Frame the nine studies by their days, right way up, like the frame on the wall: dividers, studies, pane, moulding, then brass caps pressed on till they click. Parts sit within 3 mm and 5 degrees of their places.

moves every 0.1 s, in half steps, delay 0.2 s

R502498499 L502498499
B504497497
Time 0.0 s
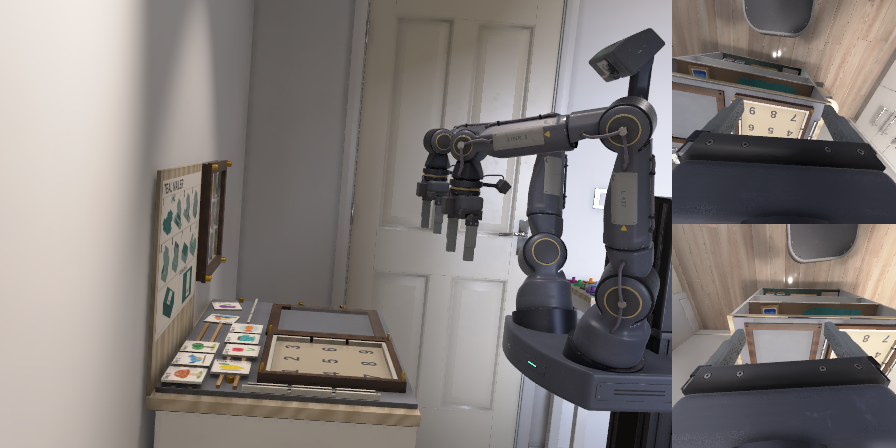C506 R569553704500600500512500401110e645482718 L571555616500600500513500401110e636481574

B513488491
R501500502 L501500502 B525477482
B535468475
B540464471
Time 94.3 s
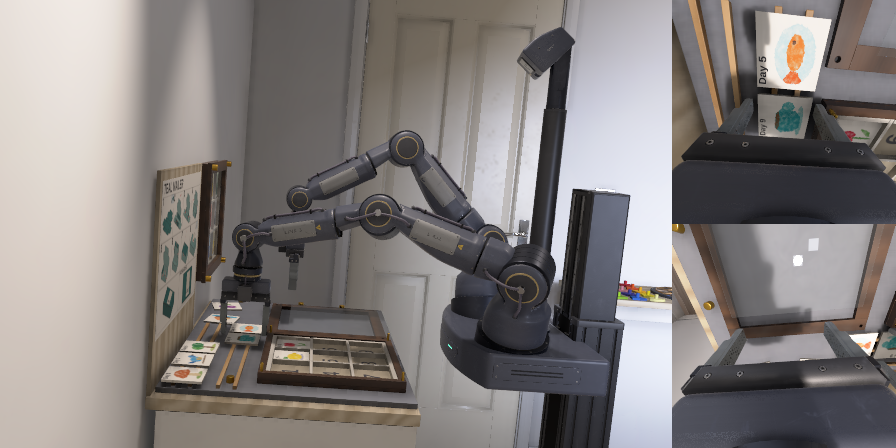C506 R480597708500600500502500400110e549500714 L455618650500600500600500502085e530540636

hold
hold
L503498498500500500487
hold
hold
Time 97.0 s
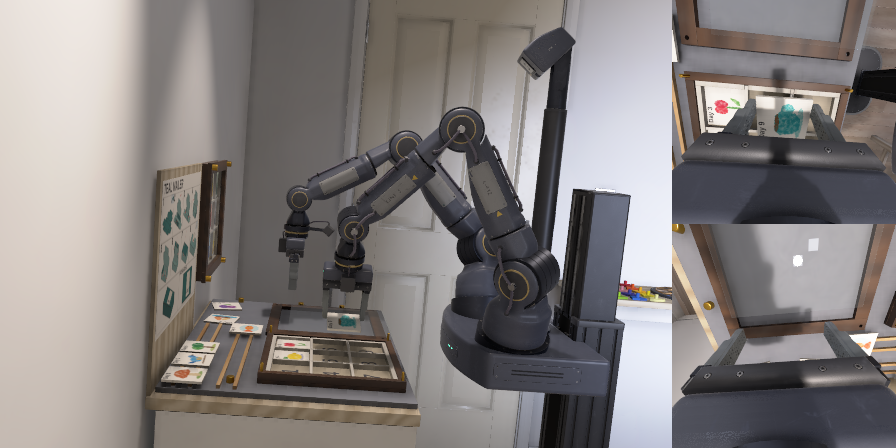C506 R480597708500600500502500400110e549501714 L516601644499597526600500502076e568488619

L536534496
L512532498
L503520501
hold
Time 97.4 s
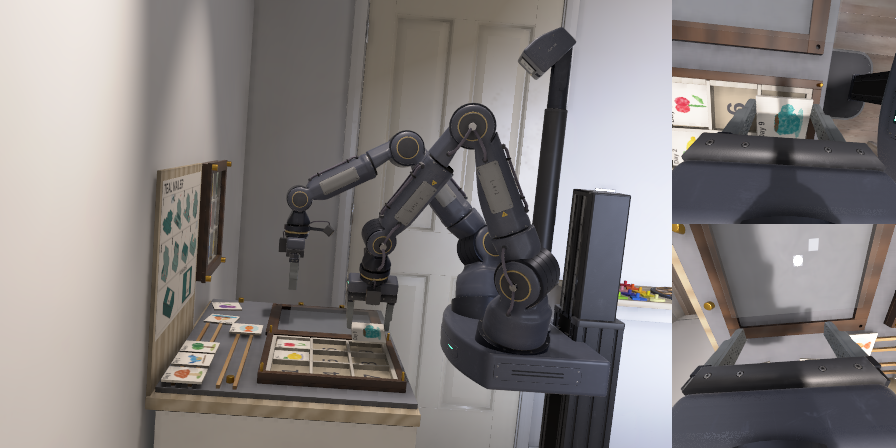C506 R480597708500600500502500400110e549500714 L528608643499595530600500502076e570486612

hold
hold
L500504500
L498510501
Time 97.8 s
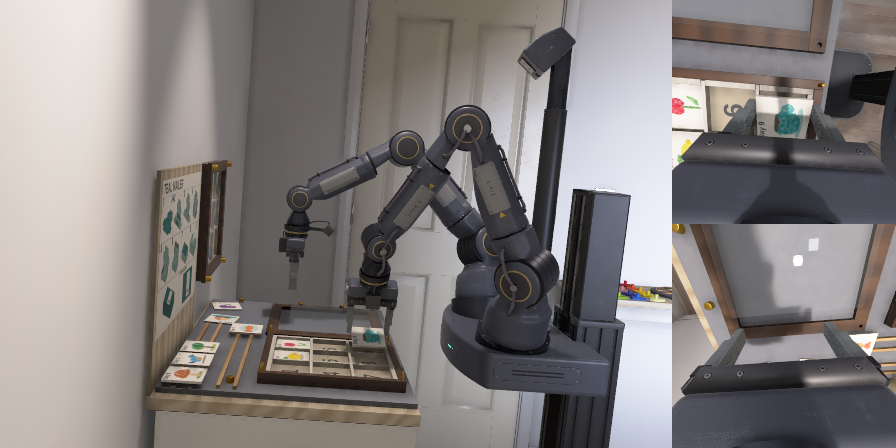C506 R480597708500600500502500400110e549500714 L528608644499595530600500502076e569487613

L498518501
L502522499
L502518499
L502512499
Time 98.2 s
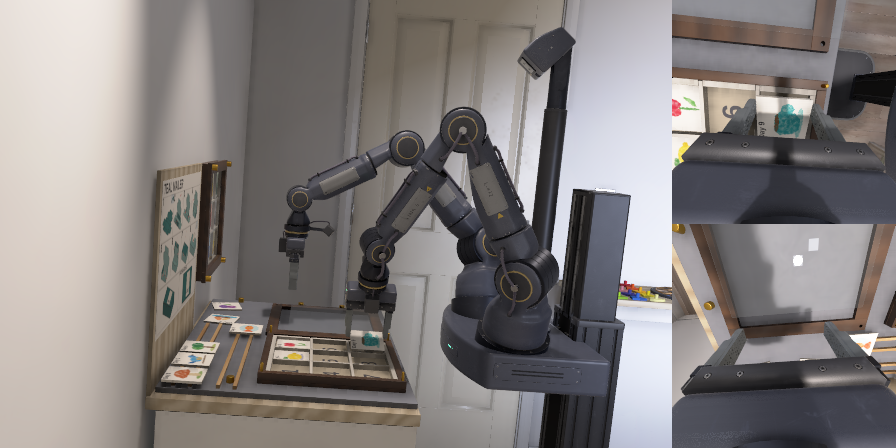C506 R480597708500600500502500400110e549500714 L528611644499595530600500502076e567488613

hold
hold
hold
L502498499500500500510
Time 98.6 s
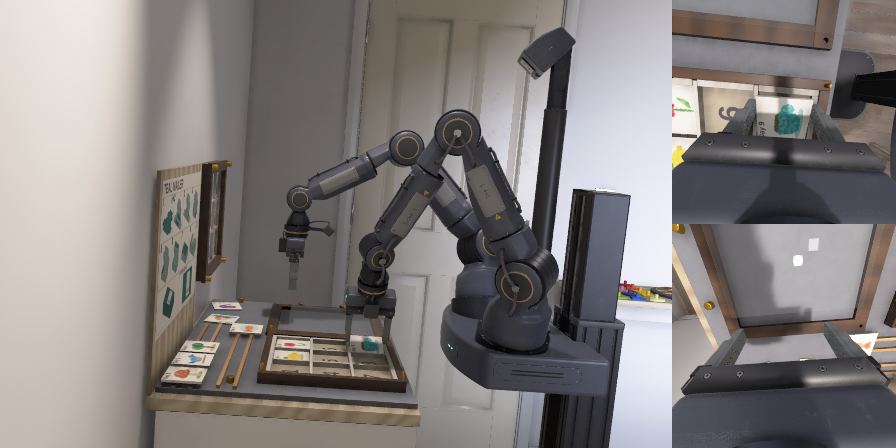C506 R480597708500600500502500400110e549500714 L528614644499595530600500502076e565489613

L502498499500500500505
hold
hold
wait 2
L503492501
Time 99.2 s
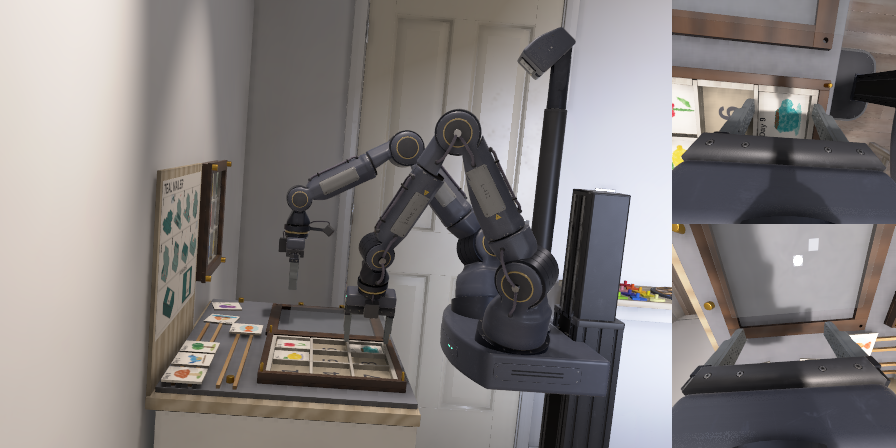C506 R480597708500600500502500400110e549500714 L528614644499595530600500502081e565489613

L503476501
L502462499
L500454500498502501500
L485456506497512504505
L460466515493528508500
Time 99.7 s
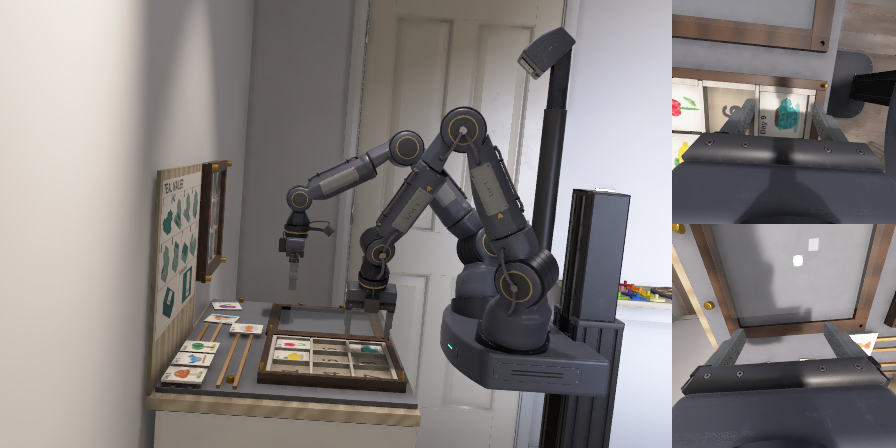C506 R480597709500600500502500400110e549500714 L528608643499595530600500502081e571486613

L438480524488542511500
L422492528485554513500
L414500530484558516500
L411502529484560516500
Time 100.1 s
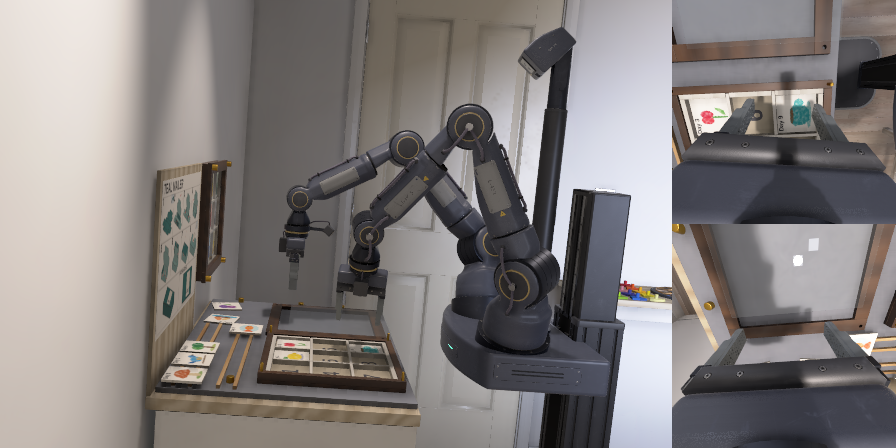C506 R480597708500600500502500400110e549500714 L520602646500597526599505485081e570487616

L414502530484560516500
L414502530485560518500
L412502531485560518500
L409502530485560518500
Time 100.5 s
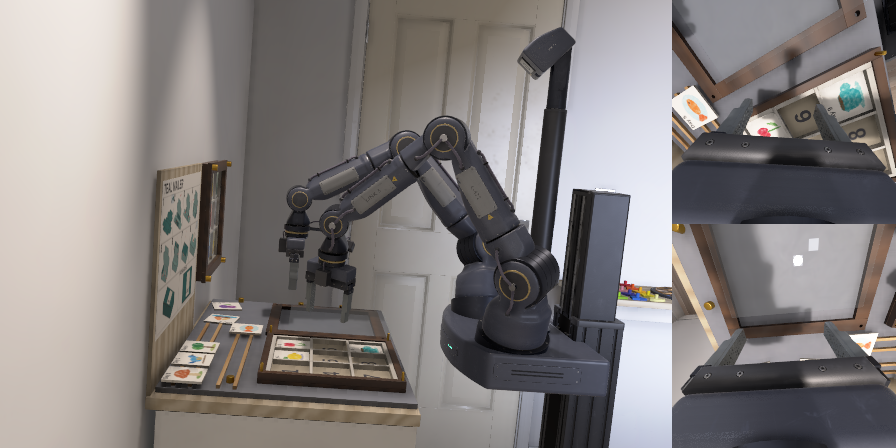C506 R480597709500600500502500400110e549500714 L501603652498599514582510444086e560494625

L410502532484560516500
L410502532484558516500
L412500531486558515500
L412500531486558517500
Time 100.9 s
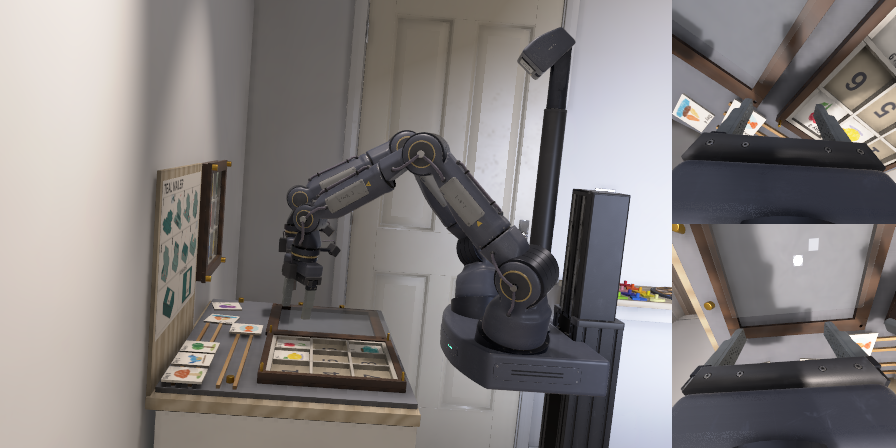C506 R480597709500600500502500400110e549500714 L480603659490599504544508411086e548507633

L425514526488550516500
L452534518492532511500
L476542507496516505500
L492540502
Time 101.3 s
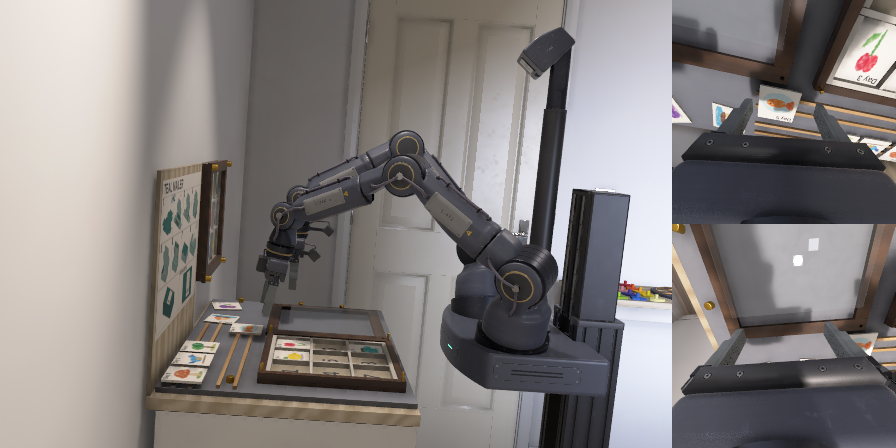C506 R480597709500600500502500400110e549500714 L463606665481598500507501400086e541519637

L500528500
L503512498501500502500
hold
L502498499
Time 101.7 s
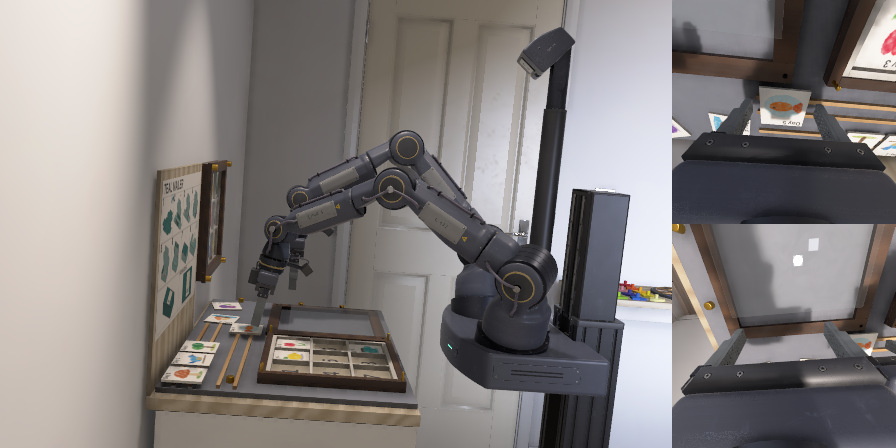C506 R480597709500600500502500400110e549500714 L461613666480598499503500400086e539522638

hold
hold
L503510498
L504520500
L502524499
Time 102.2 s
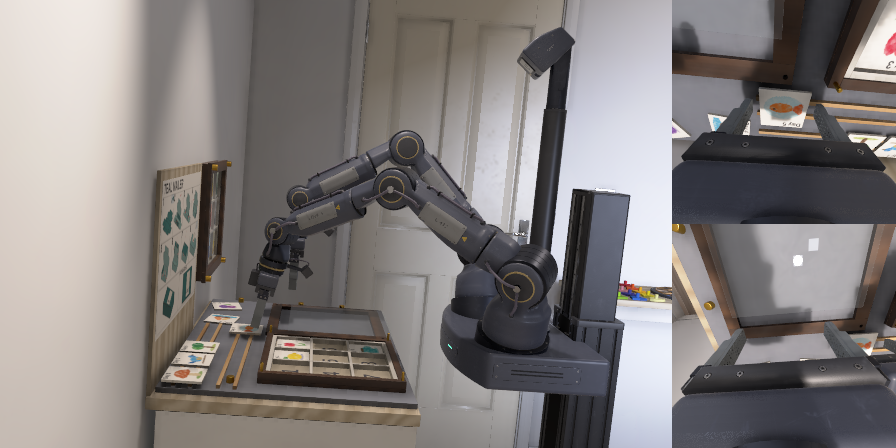C506 R480597709500600500502500400110e549500714 L461613666479598500503500400086e538523638

L500514500
L502506499
hold
hold
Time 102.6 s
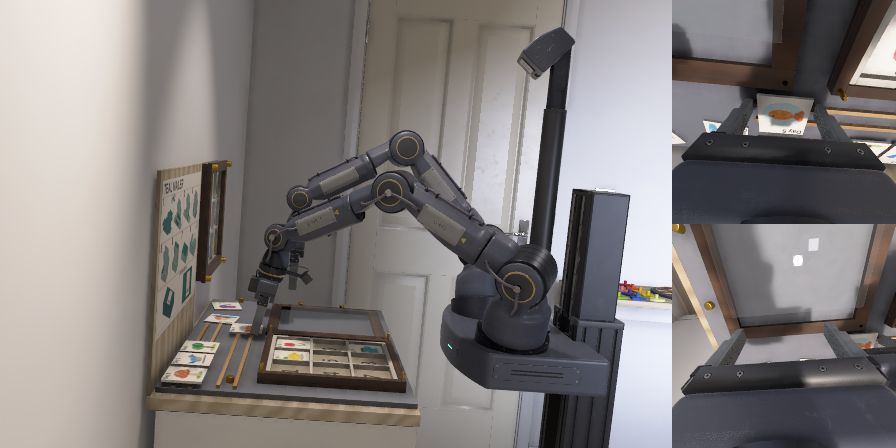C506 R480597709500600500502500400110e549500714 L461618666479598500503500400086e538525638

hold
L502498499500500500486
hold
hold
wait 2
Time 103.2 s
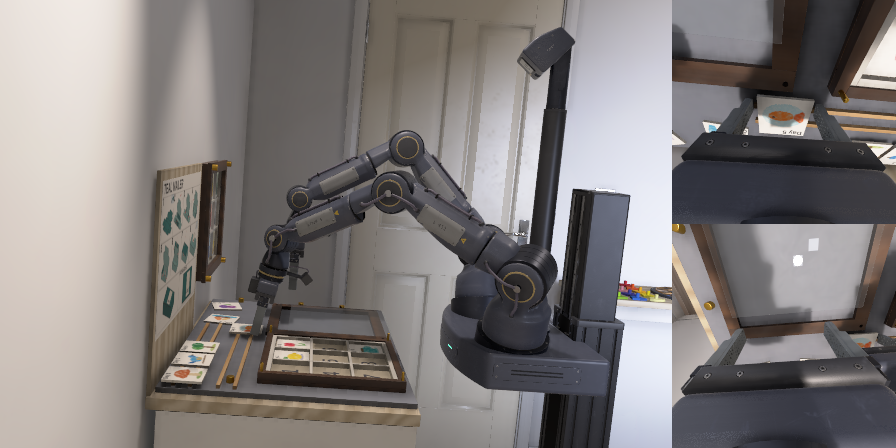C506 R480597709500600500502500400110e549500714 L461618666479598500503500400081e538525638

hold
L502490499
L502476499
L502460499
L502448499
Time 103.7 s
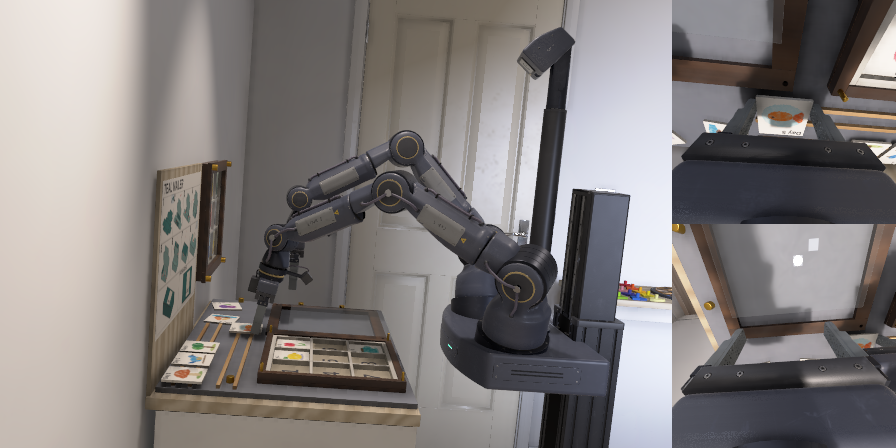C506 R480597709500600500502500400110e549500714 L461617666479598500503500400076e538524638

L512444489
L526442474499500498500
L549456452500500496500
L568478437501500493500
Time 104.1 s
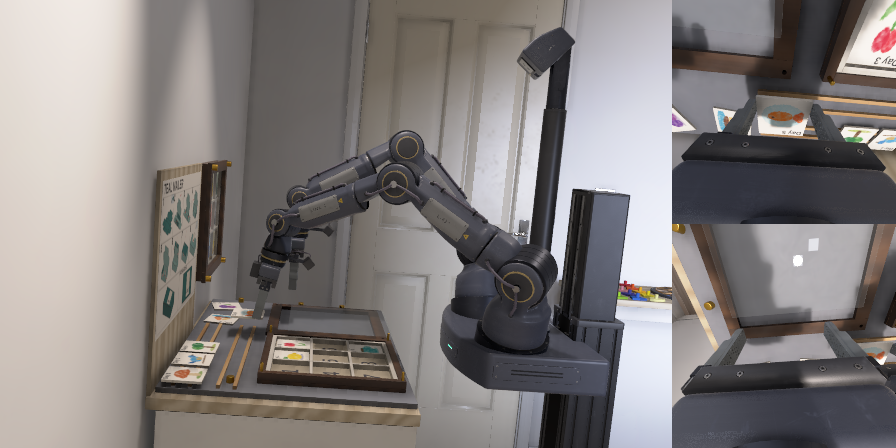C506 R480597709500600500502500400110e549500714 L463605664479598500503500400076e542516636

L580494423501502493500
L583498419500502491500
L583500419500500491500
L581500420498500492500
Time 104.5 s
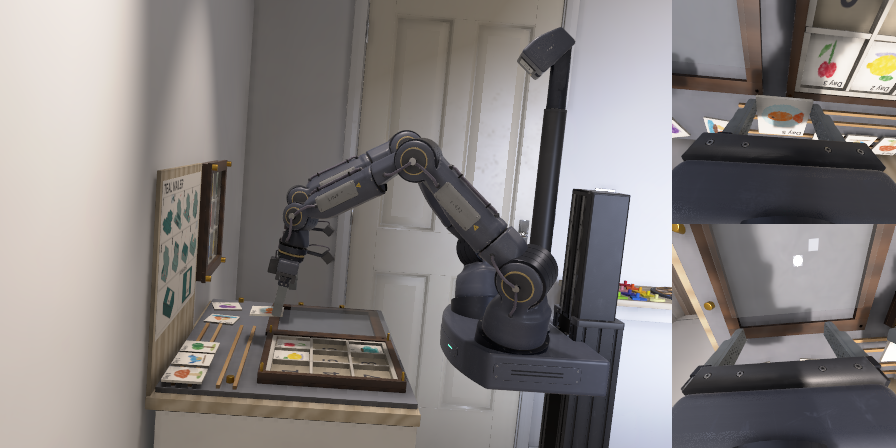C506 R480597709500600500502500400110e549500714 L476603652483599500502500400076e548506628

L583500419498500492500
L584498421500500491500
L582498422501500493500
L581498420501500493500
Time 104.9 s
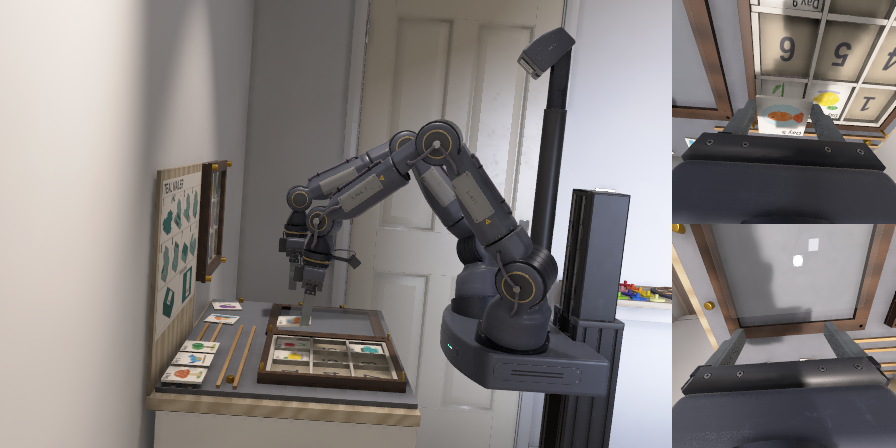C506 R480597709500600500502500400110e549500714 L495603633490599500502500400076e559494614

L576506427500500491500
L560518443
L540530461
L520536482499500498500
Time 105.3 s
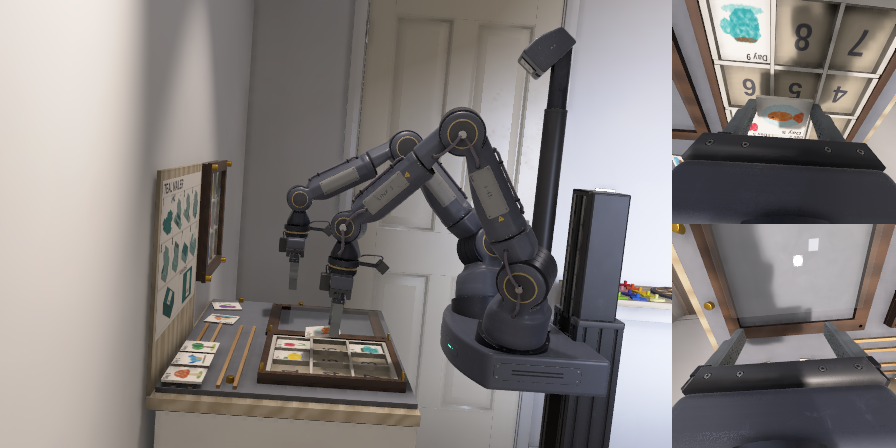C506 R480597708500600500502500400110e549500714 L510604619494600500502500400076e566489605

L505528497
L501514502
hold
hold
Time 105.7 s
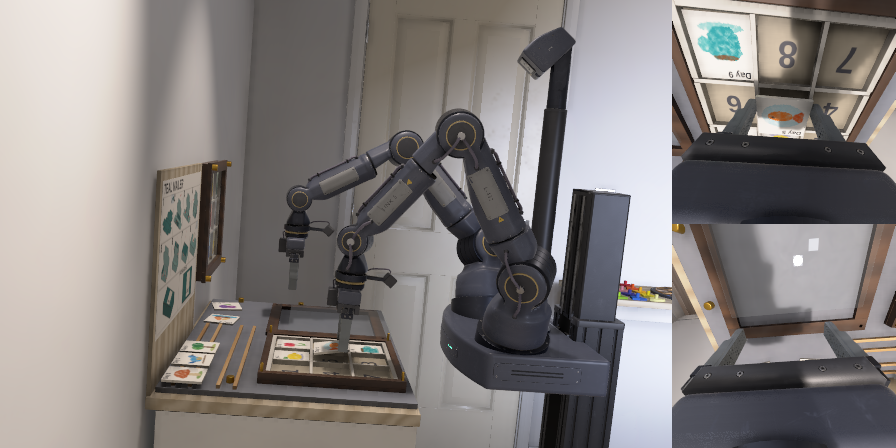C506 R480597708500600500502500400110e549500714 L513610617495600500502500400076e563490605

hold
L503504501
L503510501
L503518501500498500500
L502522499
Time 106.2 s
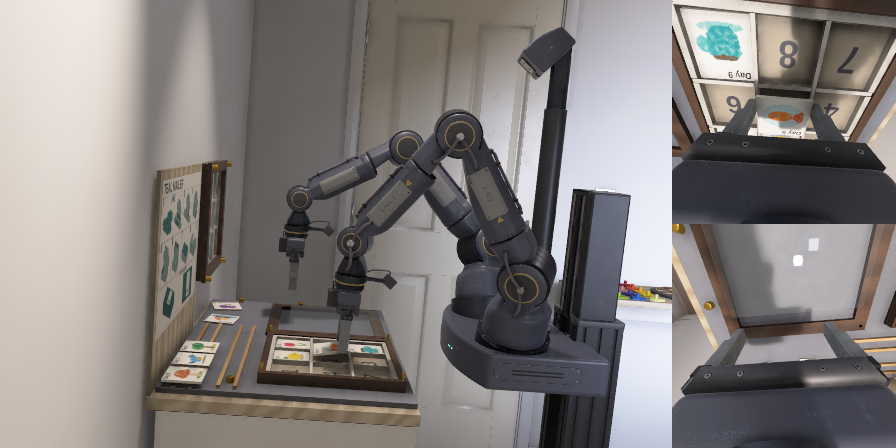C506 R480597708500600500502500400110e549500714 L513611617495600500502500400076e563490605

L502518499
L502512499
hold
hold
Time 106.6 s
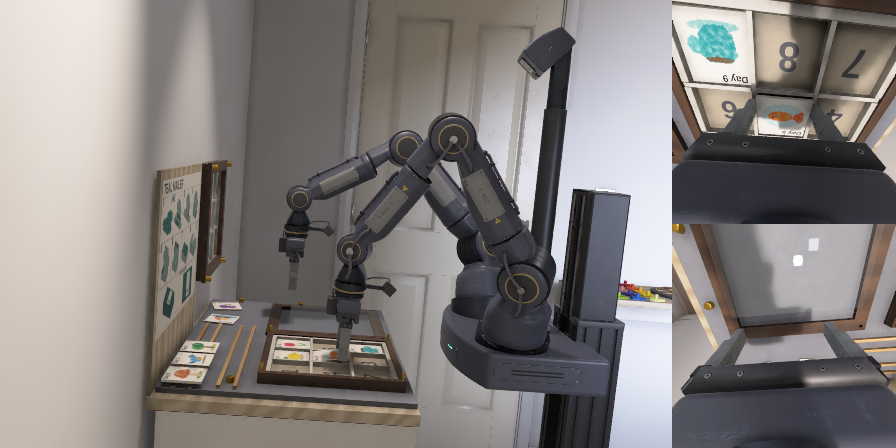C506 R480597708500600500502500400110e549500714 L513615617495600500503500400076e560493606

hold
L501500502500500500510
L501500502500500500505
hold
L502498499
hold
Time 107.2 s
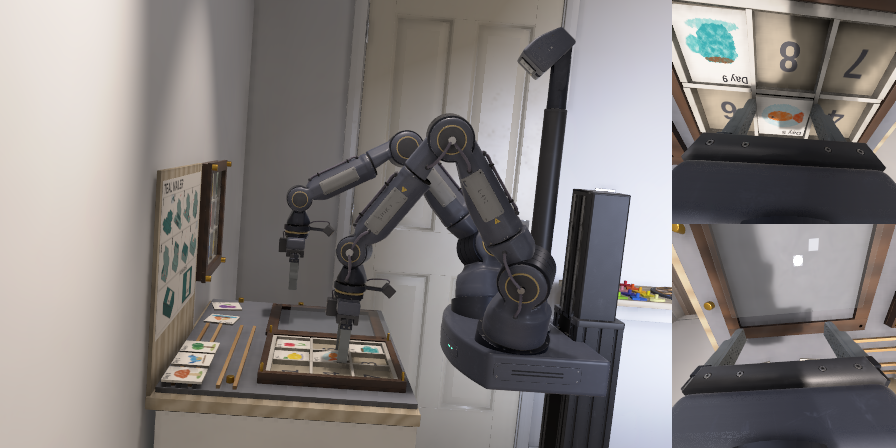C506 R480597708500600500502500400110e549500714 L513615617495600500502500400084e560493606

hold
L502490499
L502476499
L502460499
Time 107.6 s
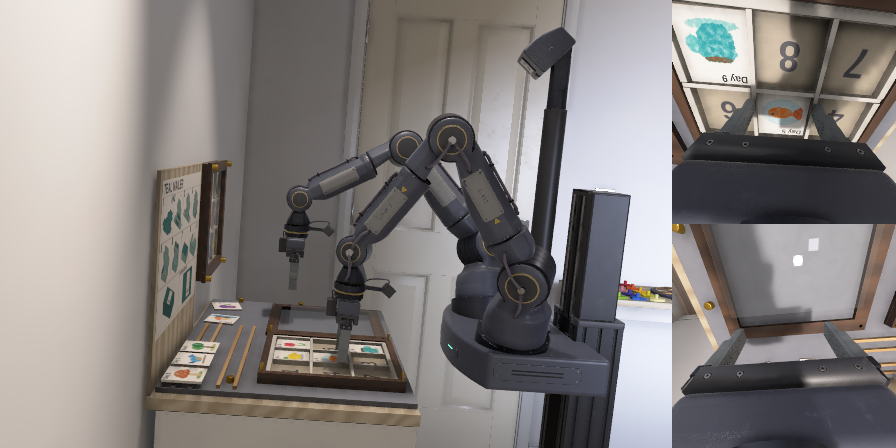C506 R480597708500600500502500400110e549500714 L513615617495600500503500400081e560493606

L500452500
L483456491501500502505
L456464474501500506500
L429476460500500509500
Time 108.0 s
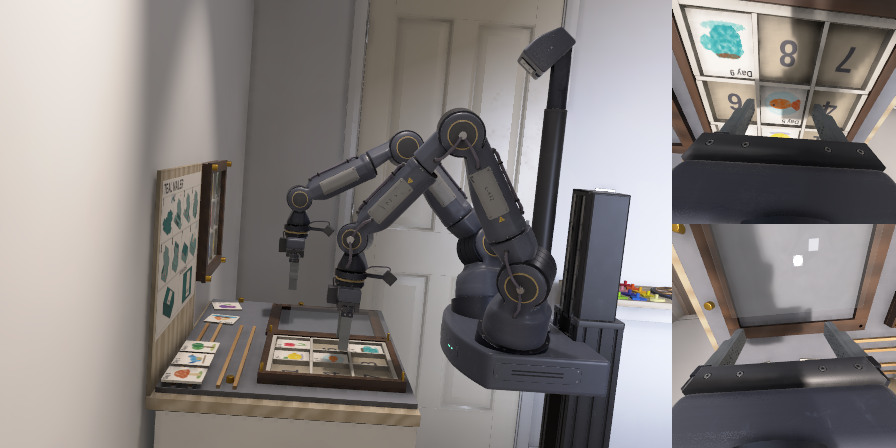C506 R480597708500600500502500400110e549500714 L512607617495600500502500400081e564490604

L414490450500500512500
L407498449500500512500
L403498446499500514500
L404498448499502514500
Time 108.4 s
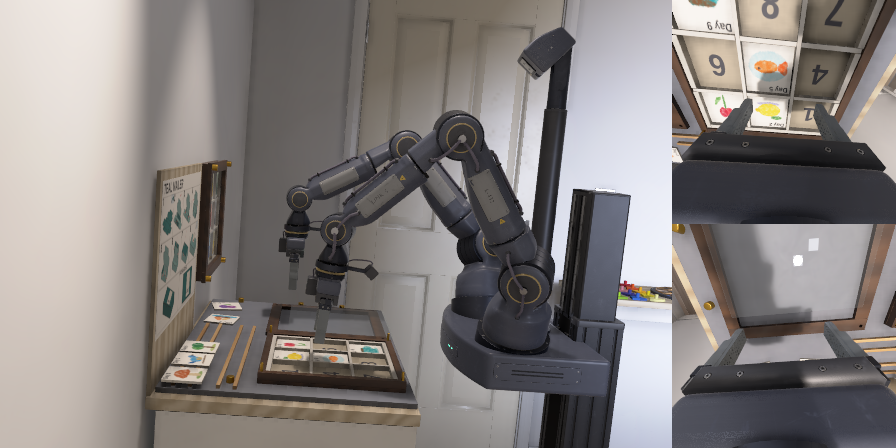C506 R480597708500600500502500400110e549500714 L494603607488599500502500400086e560493600

L406498447499500514500
L405500445501500513500
L406500447501500513500
L405498445501500513500
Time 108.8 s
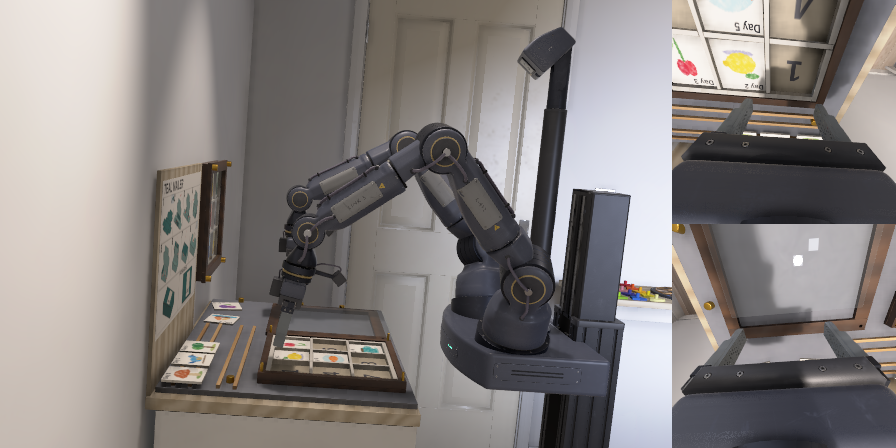C506 R480597708500600500502500400110e549500714 L474603595479598500502500400086e551501596

L403496446499500514500
L406498447499500514500
L408500451499500514500
L423512456500500512500
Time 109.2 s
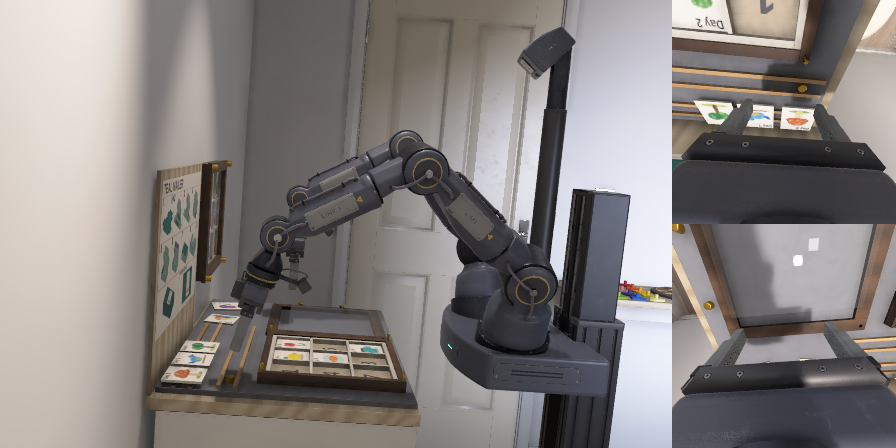C506 R480597708500600500502500400110e549500714 L457603585471596500502500400086e545509592

L447530470500500509500
L473542485
L491540496
L500528500
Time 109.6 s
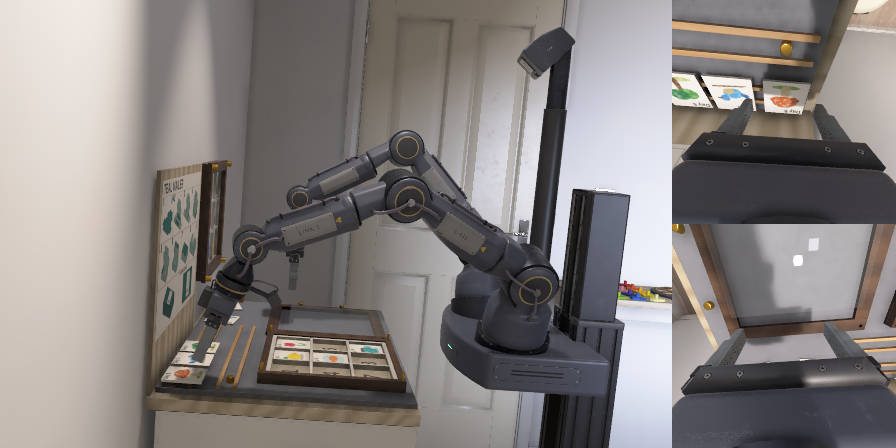C506 R480597708500600500502500400110e549500714 L442608577465594500502500400086e536523588

hold
hold
L503498501
hold
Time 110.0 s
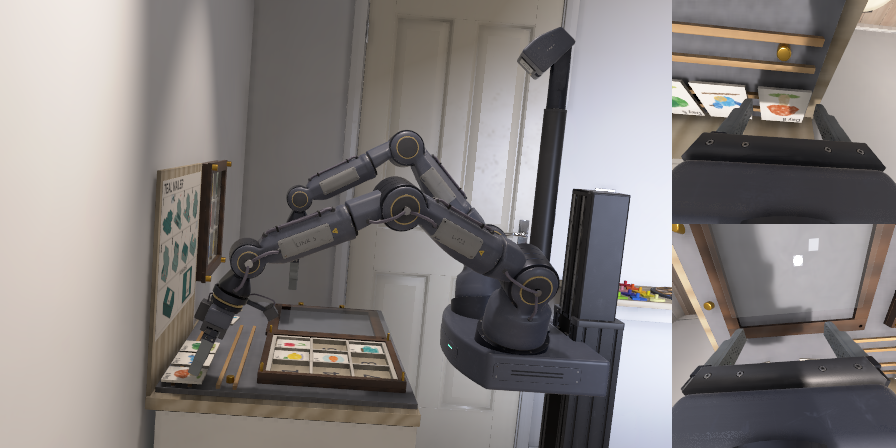C506 R480597708500600500502500400110e549500714 L442613576464593500502500400086e534527588

hold
L503510501
L504520503
L504522503
L501516502
hold
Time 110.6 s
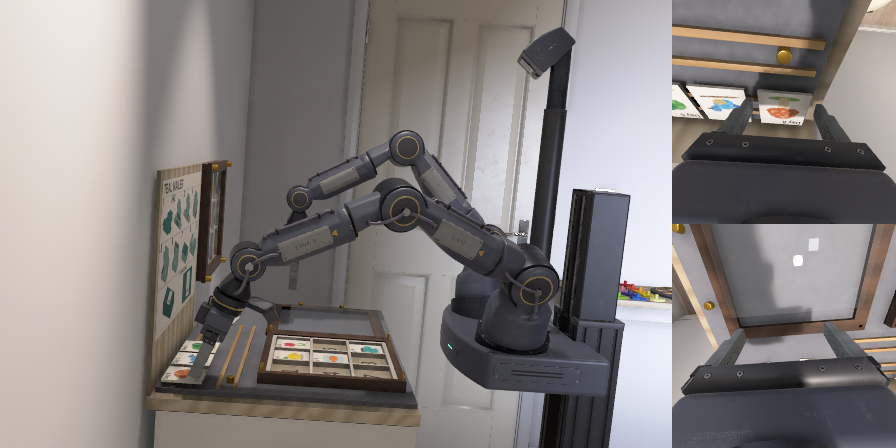C506 R480597708500600500502500400110e549500714 L442615577464593500502500400086e534528588

L503500501
hold
hold
hold
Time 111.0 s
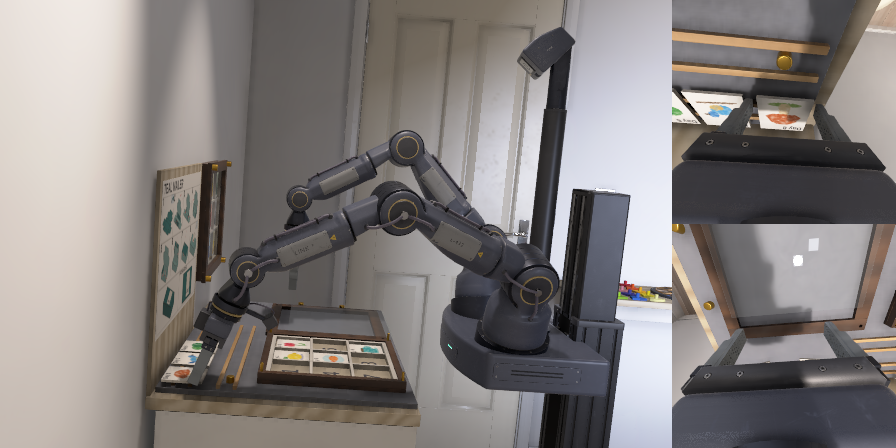C506 R480597708500600500502500400110e549500714 L442618577464593500502500400086e533529588

hold
L503498501500500500486
hold
hold
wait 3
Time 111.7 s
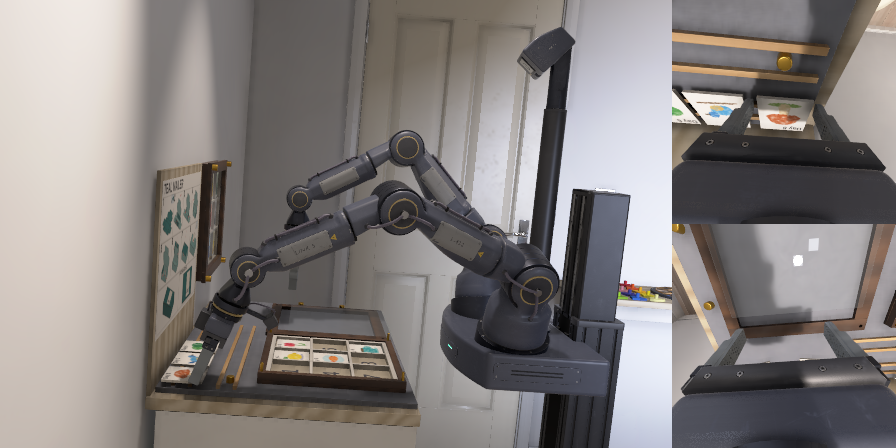C506 R480597708500600500502500400110e549500714 L442618577464593500502500400076e533529588

L502490499
L502474499
L501458502
L502448503
L516444507
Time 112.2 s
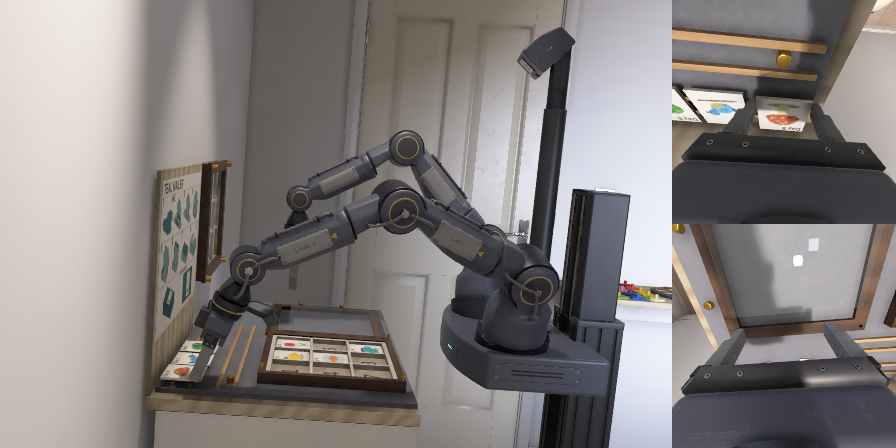C506 R480597708500600500502500400110e549500714 L442614576464593500502500400076e534527588

L539442517
L569456528501500497500
L593476539500500496500
L608494545499500494500e555424524
